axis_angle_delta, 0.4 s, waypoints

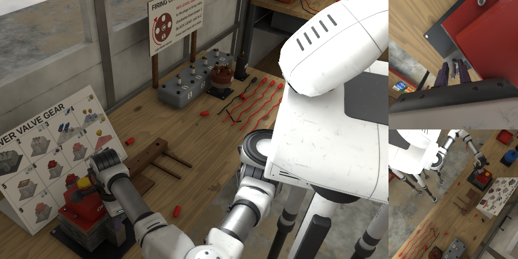R 605 151 108, 0 0 -100, 76 -65 0, 23. Base. Camera 256 667 957, 20 -74 -64, -95 -30 5

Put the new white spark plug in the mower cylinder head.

rotation: 0.00 0.00 -1.00 54.4; gripper: 1.7
base: 0.0 0.0 0.0
